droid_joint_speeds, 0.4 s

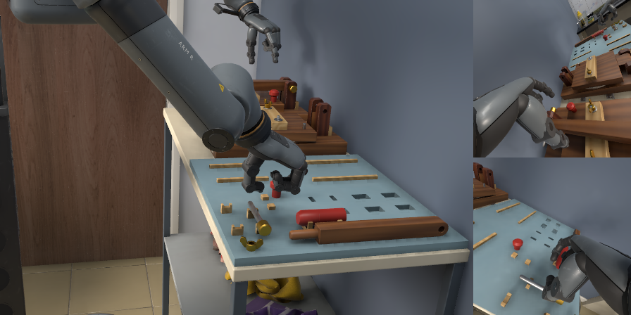R joints -60 84 7 109 -63 4 159, 335 -427 878, 4 24 -97, 98 -19 -1, 16, tips 17 23 108, 26 69 109, 6 43 75, -13 40 66. L joints 52 61 -53 76 120 -53 -60, 652 234 979, 8 -19 -98, -38 90 -21, 56, tips 17 3 124, 28 -95 125, 6 -44 75, -13 -41 66. Torso joints 741. Base. Camera -91 -1167 1246, 41 85 -34, 91 -41 6

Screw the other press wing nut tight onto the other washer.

[-0.17, -0.72, 0.36, -0.16, -0.34, 0.44, -0.84, 0.83, 0.000, 0.000, 0.000, 0.000, 0.000, 0.000, 0.000, 0.000, 0.000, 0.000, 0.000, 0.000, 0.00, -0.01, 0.00, 0.00, 0.00, 0.00, 0.00, 0.42, 0.000, 0.000, 0.000, 0.000, 0.000, 0.000, 0.000, 0.000, 0.000, 0.000, 0.000, 0.000, 0.003, 0.000, 0.000, 0.000]
